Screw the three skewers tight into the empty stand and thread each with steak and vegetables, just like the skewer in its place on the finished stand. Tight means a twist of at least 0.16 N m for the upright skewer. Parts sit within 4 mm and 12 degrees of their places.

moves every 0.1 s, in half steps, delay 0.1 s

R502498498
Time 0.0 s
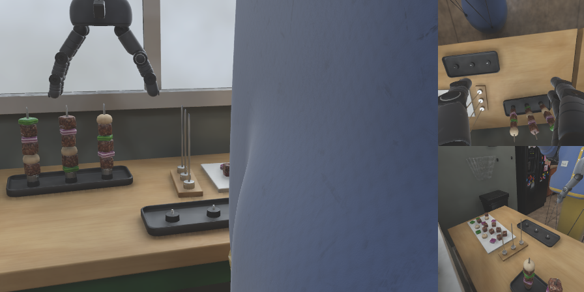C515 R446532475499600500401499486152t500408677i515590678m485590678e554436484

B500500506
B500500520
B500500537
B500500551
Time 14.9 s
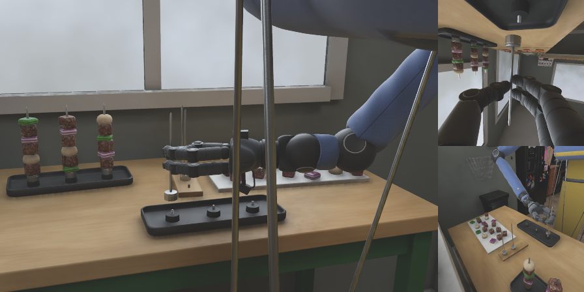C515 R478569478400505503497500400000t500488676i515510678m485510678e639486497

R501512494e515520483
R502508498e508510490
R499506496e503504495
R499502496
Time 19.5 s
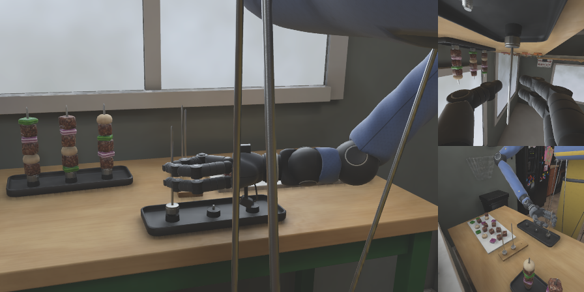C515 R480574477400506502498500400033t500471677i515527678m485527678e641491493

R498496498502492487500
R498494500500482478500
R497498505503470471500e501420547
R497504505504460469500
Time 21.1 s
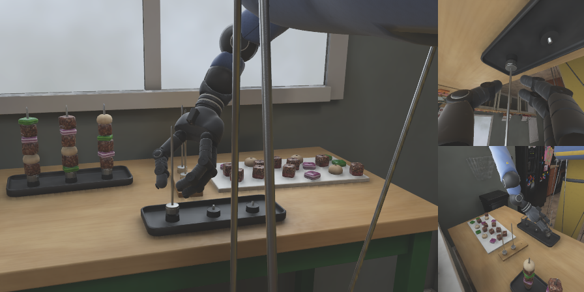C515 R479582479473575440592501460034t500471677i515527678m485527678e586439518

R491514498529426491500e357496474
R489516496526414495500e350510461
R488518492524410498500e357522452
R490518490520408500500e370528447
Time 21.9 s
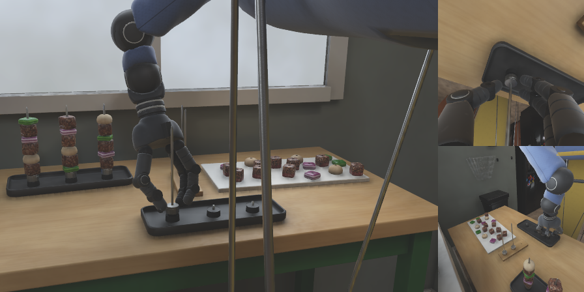C515 R478591478531592475561501579034t500471677i515527678m485527678e536440502

R497506493504422501500t500511500i500489500m500489500e433492460
R497502494502446500500t500504499i500497499m500497499e460506473
R500502498502474500500t500501500i500498500m500499500
R500500498502496500500t500501500m500495500
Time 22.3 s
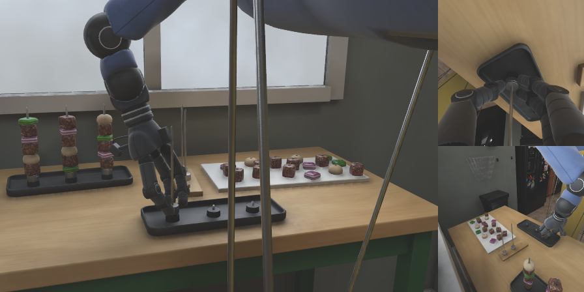C515 R478592478537593491524500597023t500476676i515522678m485522678e527438496

R500500498502518500500t500508498i500493498m500494499
R500500500500538500500t500516495i500487496m500488496
R502498502500566500500t500521491i500482494m500486494
R505498505500592500500
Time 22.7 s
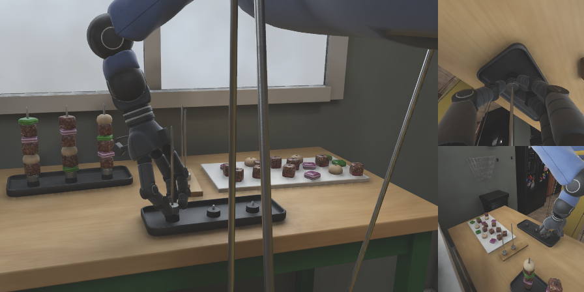C515 R478592478533592481550499586016t500480676i515520678m485517677e534443500

R507500505500604500500m500487495
R509498504500608500500t500519492m500488496
R511498502500608500500
R510498500498608502500m500489496
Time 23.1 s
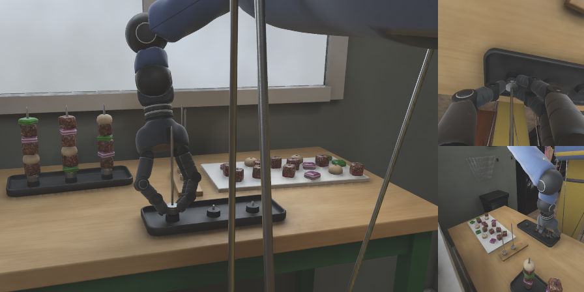C515 R478593478510593464597499525015t500479676i515519677m485516677e562455509

R510498498498608502500
R512498498498608500500
R511498496498608500500
R509500494500608502500
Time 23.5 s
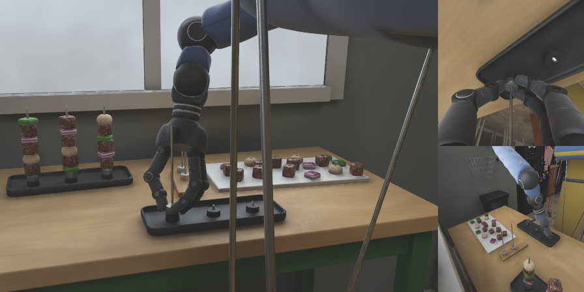C515 R478592478481593467585499447015t500479676i515518677m485515677e594469510

R509500492500608502500
R508498490500606502500e590558471
R506500491500604502500
R504500489500600500500t500521491i500487495m500490496
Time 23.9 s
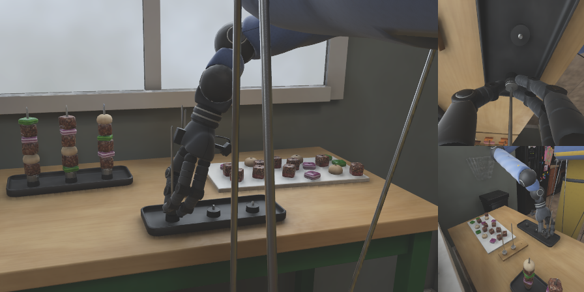C515 R479592478463593492521499402015t500479676i515518677m485515677e613482504

R504500489500594500500
R502500489500588502500
R502500489502582500500e480548471
R502500489502570500500e465542474
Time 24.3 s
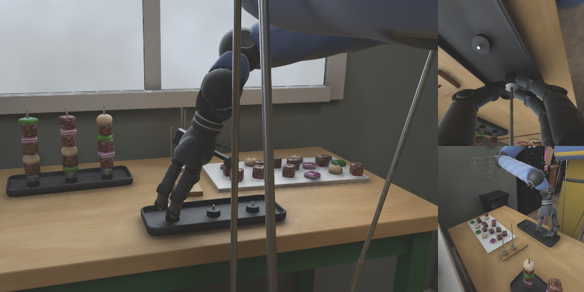C515 R479592478465593516455499411015t500480676i515518677m485517677e613493497

R500500490502560500500e461540475
R498500490502556500500e452540472
R498500490502554498500e440524483
R499500492502546498500e438518485
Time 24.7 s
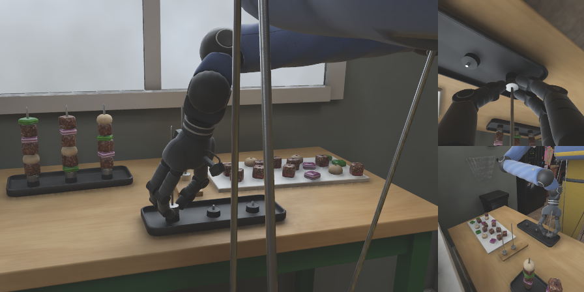C515 R479592478475592529422498438015t500480676i515518677m485517677e603500493

R497500493502538498500e446522482
R497500493502536498500e447524479
R497500493502536498500e439508487
R495500493502536498500e420464519
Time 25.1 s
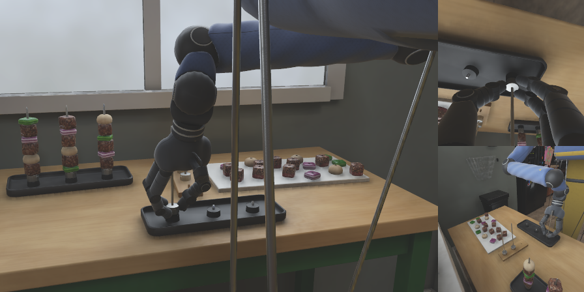C515 R479592478484592535408498462015t500480676i515519677m485517677e593504489

R495502493500536498500e401414547
R495500493499538496500e390394551
R495500493499542496500e387398537
R495500495500542498500e397410523
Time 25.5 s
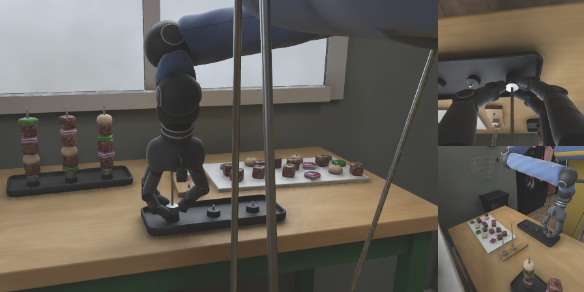C515 R479593478496592538400498494015t500480676i515518677m485517677e571484499

R495500495500542498500e407422511
R495500497500542498500t500515494i500490497m500491497e415434502
R495500497500544498500t500505498i500496499m500497499e420442495
R495500497500544498500t500499500i500501500m500501500e431452493
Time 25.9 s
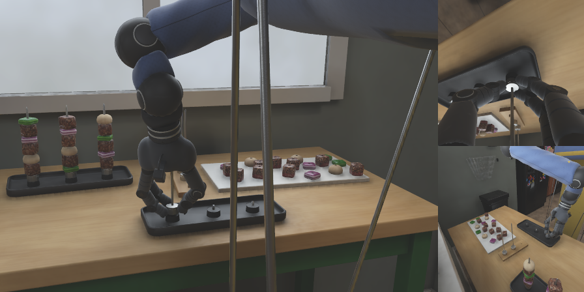C515 R478593478507592538403498522015t500480676i515518677m485517677e553469500

R498500498500528498500t500498500i500502500m500502500
Rt500497500i500503500m500503500
R502498498500502498500t500497500i500505500m500504500
Rt500494500i500508501m500508500
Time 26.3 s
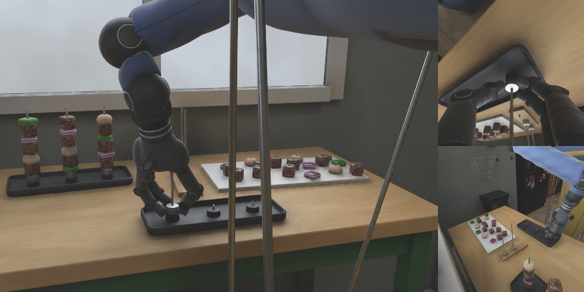C515 R478593478512592536406499534022t500476676i515521677m485521677e548466500

Ri500508501
R497498496500490500500i500505501m500505501e495480505
R499498496500468500500i500501500e497458515
R502498498500446500500
